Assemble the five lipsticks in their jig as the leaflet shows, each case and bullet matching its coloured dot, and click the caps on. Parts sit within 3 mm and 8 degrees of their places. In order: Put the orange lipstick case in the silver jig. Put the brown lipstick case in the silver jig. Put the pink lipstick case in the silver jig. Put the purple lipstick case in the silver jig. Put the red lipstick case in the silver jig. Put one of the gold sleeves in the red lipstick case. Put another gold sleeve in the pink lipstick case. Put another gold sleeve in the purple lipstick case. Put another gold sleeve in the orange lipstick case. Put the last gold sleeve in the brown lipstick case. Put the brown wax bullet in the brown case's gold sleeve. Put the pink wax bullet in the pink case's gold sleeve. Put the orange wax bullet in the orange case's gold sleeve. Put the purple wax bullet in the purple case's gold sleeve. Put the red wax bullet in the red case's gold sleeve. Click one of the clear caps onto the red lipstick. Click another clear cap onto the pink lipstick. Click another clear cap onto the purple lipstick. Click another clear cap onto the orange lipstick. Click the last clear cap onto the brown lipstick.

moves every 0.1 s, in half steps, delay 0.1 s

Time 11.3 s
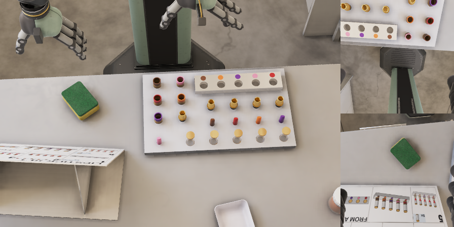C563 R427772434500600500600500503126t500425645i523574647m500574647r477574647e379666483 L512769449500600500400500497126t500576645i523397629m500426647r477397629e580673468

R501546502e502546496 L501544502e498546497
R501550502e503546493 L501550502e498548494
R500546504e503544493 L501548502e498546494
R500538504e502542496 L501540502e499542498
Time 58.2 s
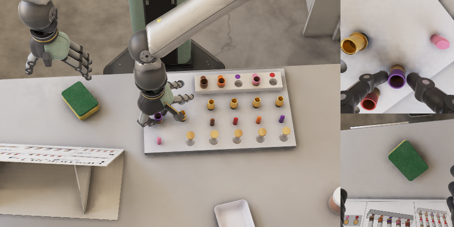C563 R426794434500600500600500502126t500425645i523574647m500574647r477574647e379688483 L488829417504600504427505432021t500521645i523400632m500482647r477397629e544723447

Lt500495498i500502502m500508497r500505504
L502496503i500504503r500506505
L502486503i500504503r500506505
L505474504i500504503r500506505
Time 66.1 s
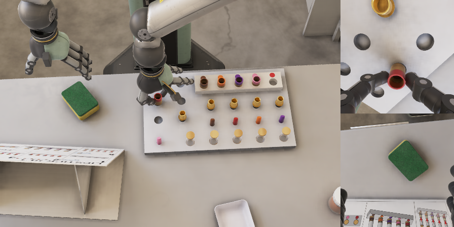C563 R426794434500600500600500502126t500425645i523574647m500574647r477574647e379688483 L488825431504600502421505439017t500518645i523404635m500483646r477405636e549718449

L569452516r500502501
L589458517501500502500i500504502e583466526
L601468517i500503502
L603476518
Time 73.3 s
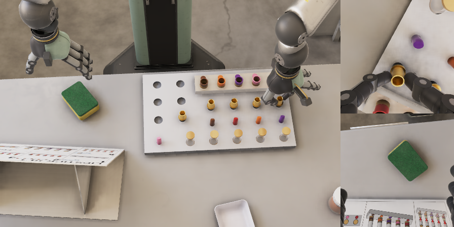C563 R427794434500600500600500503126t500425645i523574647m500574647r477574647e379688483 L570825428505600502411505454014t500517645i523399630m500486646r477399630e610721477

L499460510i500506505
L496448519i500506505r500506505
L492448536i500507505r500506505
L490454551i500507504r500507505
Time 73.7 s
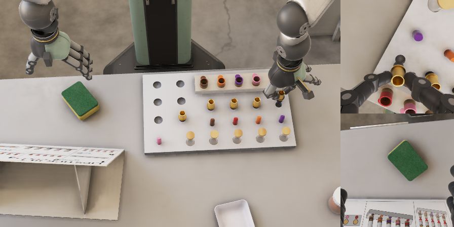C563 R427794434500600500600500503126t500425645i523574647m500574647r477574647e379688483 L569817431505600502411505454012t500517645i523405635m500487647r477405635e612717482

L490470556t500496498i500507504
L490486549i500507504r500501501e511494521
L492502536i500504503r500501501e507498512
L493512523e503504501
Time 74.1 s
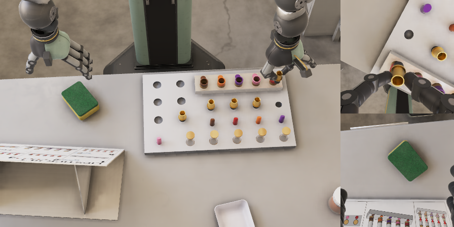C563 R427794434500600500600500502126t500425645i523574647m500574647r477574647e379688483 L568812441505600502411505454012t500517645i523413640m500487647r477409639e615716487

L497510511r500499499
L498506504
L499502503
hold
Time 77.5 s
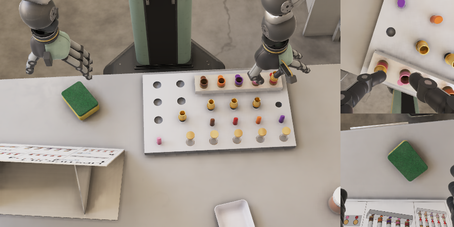C563 R427794434500600500600500502126t500425645i523574647m500574647r477574647e379688483 L559813434505600502405505469028t500524645i523402633m500478647r477402633e606714476

L475530468500514500500r500497497
L487526482498510501500
L495520496r500499499
L498510501498502501500
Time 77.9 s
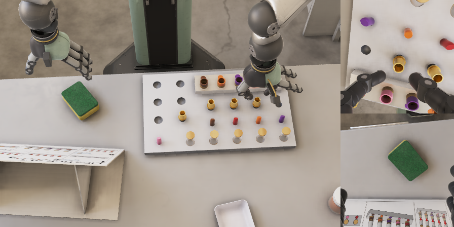C563 R427794434500600500600500503126t500425645i523574647m500574647r477574647e379688483 L554819427505600502403505478028t500524645i523398630m500478647r477398630e601716471

hold
hold
L501514502t500499500m500503499
L502526503t500495500m500506499
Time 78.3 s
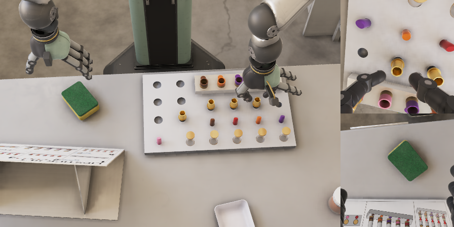C563 R427794434500600500600500502126t500425645i523574647m500574647r477574647e379688483 L554820427505600501402505479028t500524645i523398630m500478647r477398629e601717470

L502526503
L501518502t500495500m500505500
Lt500495500m500504500
Lt500495500
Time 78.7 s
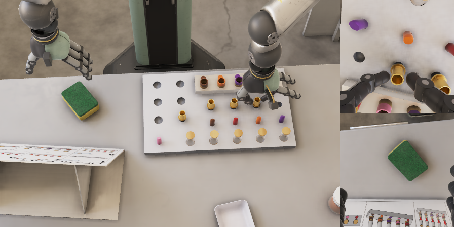C563 R427794434500600500600500502126t500425645i523574647m500574647r477574647e379688483 L554826427505600501402505479018t500519645i523398630m500484646r477398629e601720469

Lt500497499i500501500m500504499r500501501
L498496501t500496498i500505504m500507497r500505504
L498486501500498500500i500506505m500508497r500506505
L498472504500494500500t500496499i500506505r500506505
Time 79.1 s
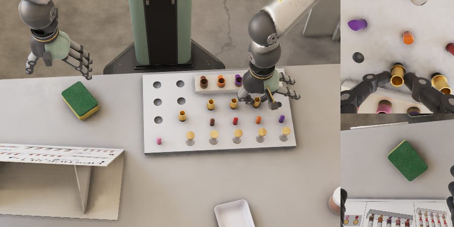C563 R427794434500600500600500503126t500425645i523574647m500574647r477574647e379688483 L554825427505600501402505479013t500517644i523401631m500486646r477400631e601719469

L499456513500484500500i500506505r500506505
L502448522500474500500i500507505r500506505e506474517
L502452534500466500500i500507504r500507505
L503462546502464499500i500506504
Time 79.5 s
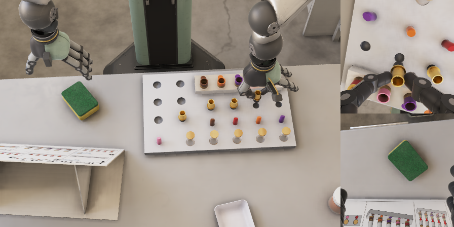C563 R427794434500600500600500503126t500425645i523574647m500574647r477574647e379688483 L554816430504600502406505465012t500517645i523408637m500487646r477407637e604714474

L501476554502466499500i500505503
L500488552500470500500i500504503r500503502
L498502542500476500500
L499512529500486500500
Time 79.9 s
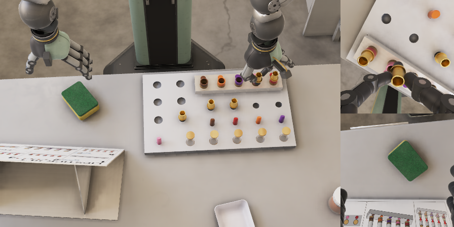C563 R427794434500600500600500502126t500425645i523574647m500574647r477574647e379688483 L555812441504600503418505443012t500517645i523414641m500487646r477411640e608715479

L500512514502494499500
L500506504
hold
Li500499499
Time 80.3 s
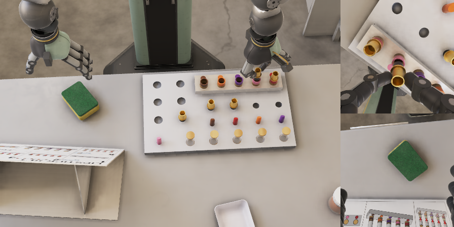C563 R427794434500600500600500502126t500425645i523574647m500574647r477574647e379688483 L555814443504600504421506439012t500517645i523415642m500487646r477413641e609716478

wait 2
L501500502i500501500
L500502500
hold
L499502503
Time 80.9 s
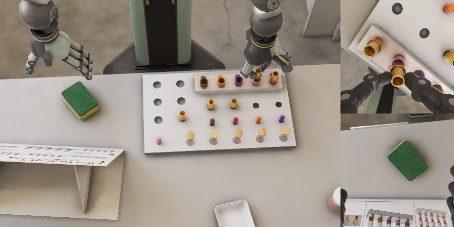C563 R427794434500600500600500503126t500425645i523574647m500574647r477574647e379688483 L555814443504600504421506439012t500517645i523416642m500487646r477413641e608716478

L499504503
L499504503
L501506502
L501510502
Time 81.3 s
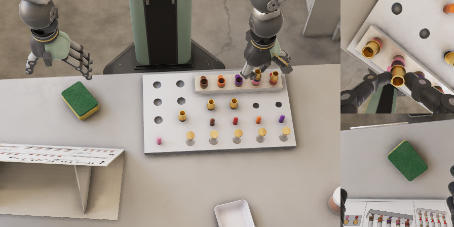C563 R427794434500600500600500503126t500425645i523574647m500574647r477574647e379688483 L555815443504600503421506439012t500517645i523416642m500487646r477413641e609717478

L499516503
L499516503
L499512503m500505499
L499508503
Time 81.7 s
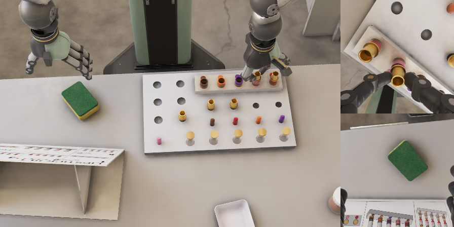C563 R427794434500600500600500503126t500425645i523574647m500574647r477574647e379688483 L555819443504600504421506439012t500517645i523416642m500487646r477413641e608718477

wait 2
Lt500497499m500505499
Lt500499500m500502500
L500498504t500501500m500499500
hold
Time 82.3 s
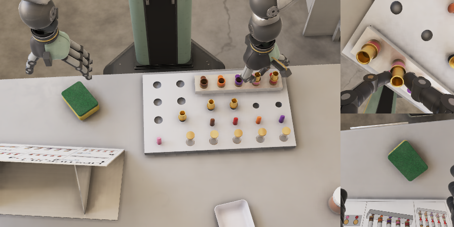C563 R427794434500600500600500502126t500425645i523574647m500574647r477574647e379688483 L555820443504600503421506439013t500516645i523416642m500486647r477413641e609719477

L501490502t500501500
L498482501500502500500t500502500m500499500
L491468494498508501500t500504500m500497500e491478501
L482458486498516501500t500506500i500494497m500493500r500495497
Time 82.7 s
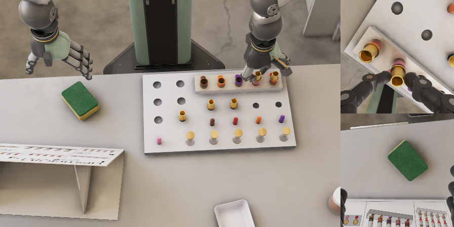C563 R427794434500600500600500503126t500425645i523574647m500574647r477574647e379688483 L555817443504600504420506440016t500518645i523416642m500484647r477413641e608716478

L467464471500524500500i500489493r500490493
L456478457500530500500i500486491r500490493
L449498449500534500500t500502500i500488491r500491492
L451516453500534500500i500492493r500493494
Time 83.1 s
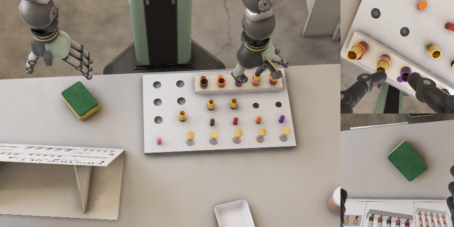C563 R427794434500600500600500502126t500425645i523574647m500574647r477574647e379688483 L547811435505600502410505457027t500523645i523404635m500478647r477404635e599712471

L460530463500530500500i500495496
L471536473498524501500r500497498
L486534485498514501500r500496496
L496526493498508501500
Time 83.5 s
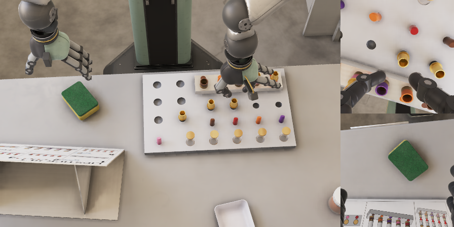C563 R427794434500600500600500503126t500425645i523574647m500574647r477574647e379688483 L539818428505600502403505476028t500524645i523397629m500478647r477400632e591715463

L500514500
hold
hold
L499498503
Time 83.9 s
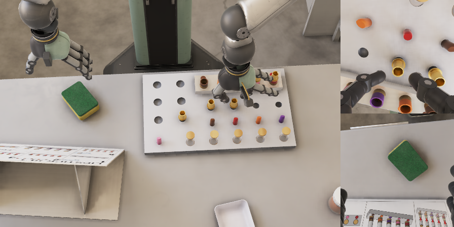C563 R427794434500600500600500502126t500425645i523574647m500574647r477574647e379688483 L539820427505600501402505478028t500524645i523398630m500478647r477397629e591716463

L499500503t500498500m500502500
L499512503t500495500m500505500
L501524502
L501524502t500495500m500505500e489508490
L500518500t500495500m500505500e487504491
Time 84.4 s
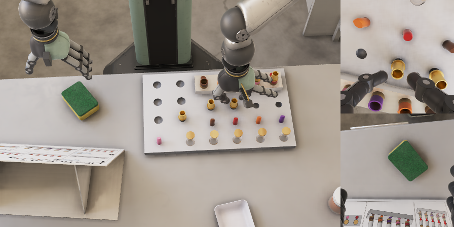C563 R427794434500600500600500502126t500425645i523574647m500574647r477574647e379688483 L539823427505600501402505478022t500521645i523398630m500481647r477397629e591718462

L498508501t500498499m500503499r500500501e494506494
Lt500495498i500502502m500508497r500503503
Lt500498500i500500499m500502500r500500501
L502498503m500503499r500501501
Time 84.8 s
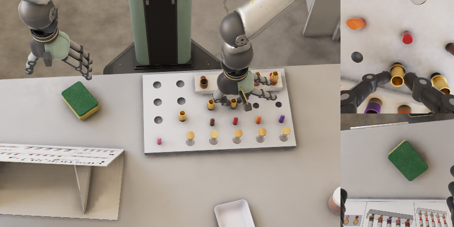C563 R427794434500600500600500503126t500425645i523574647m500574647r477574647e379688483 L538826427505600501402505478013t500517644i523398630m500486646r477398630e590718461

L501488502t500496499i500502502m500506498r500504503
L501476502500498500500i500504503r500506505
L500460504499490498500t500495498i500504503m500507498r500505504
L501448509499482498500i500504503r500502502
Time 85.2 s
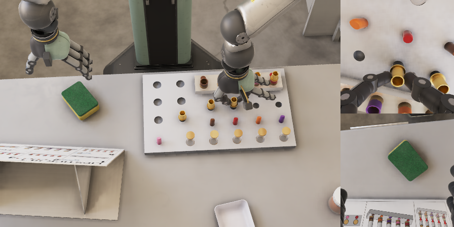C563 R427794434500600500600500503126t500425645i523574647m500574647r477574647e379688483 L539823427505600501403505477013t500516645i523403634m500486646r477405636e591716463

L502444518500474500500i500506504r500501501
L506446529500470500500i500506504
L509458541500470500500
L513474551503470501500i500505503
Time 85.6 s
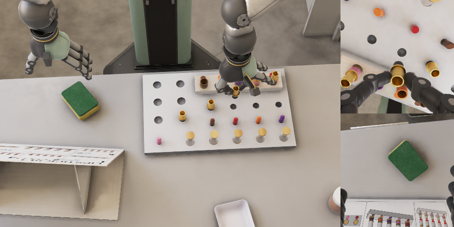C563 R427794434500600500600500503126t500425645i523574647m500574647r477574647e379688483 L540811431505600501409505458012t500516644i523409638m500486646r477407637e595712468

L514494553503472501500
L513512546500476500500i500504502r500501500
L508520531500484500500e510508505
L503520517502492499500
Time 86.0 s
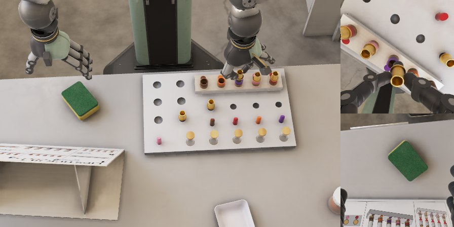C563 R427794434500600500600500502126t500425645i523574647m500574647r477574647e379688483 L543811441504600503419505441012t500516644i523414641m500486646r477408638e600713471

L501514509i500501501r500504503
L500506504r500506504
hold
Lr500501501
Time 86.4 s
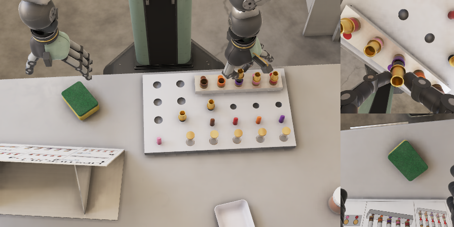C563 R427794434500600500600500503126t500425645i523574647m500574647r477574647e379688483 L543814443505600503420506440012t500516644i523415642m500486646r477412640e600714471

Li500501500r500501500
hold
L498500501r500498499
Lr500501500
L498502504
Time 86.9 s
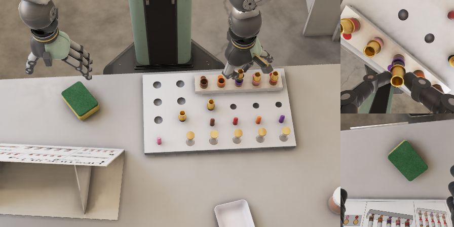C563 R427794434500600500600500503126t500425645i523574647m500574647r477574647e379688483 L543814443505600504420506440012t500516644i523416642m500486646r477412640e600714471

L499504506r500500499
L500504504r500501501
L501504502
L501506502498498501500
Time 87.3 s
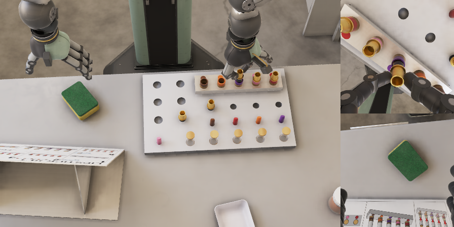C563 R427794434500600500600500503126t500425645i523574647m500574647r477574647e379688483 L543815443505600504420506440012t500516644i523416642m500486646r477414641e600715470

L501508502r500501500
L502510503500500500500t500496499r500499499
L499514503
L499514503r500501500
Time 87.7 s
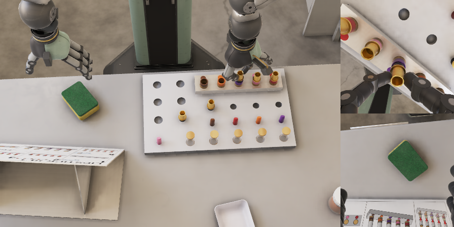C563 R427794434500600500600500503126t500425645i523574647m500574647r477574647e379688483 L543817443504600503421505439012t500516644i523416642m500486646r477415642e600716470

L499512503
L501508502
L501504502
hold
